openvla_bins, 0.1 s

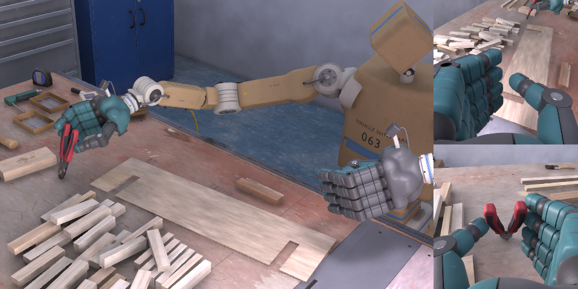R -402 -13 1547, -74 56 -38, -64 -40 65, 54, tips 0 -41 180, 43 39 183, 14 39 183, -14 39 183, -43 39 183. L 254 89 1170, -90 21 37, 24 -48 84, 9, tips 0 19 181, 43 -16 184, 14 -16 184, -14 -16 184, -43 -16 184. Camera 886, 3 -87 -50

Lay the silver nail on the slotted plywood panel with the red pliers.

130 126 130 130 128 127 64 128 128 128 128 128 128 128 128 128 128 128 128 128 128 128 128 128 128 128 128 128 15 128 128 128 128 128 128 128 128 128 128 128 128 128 128 128
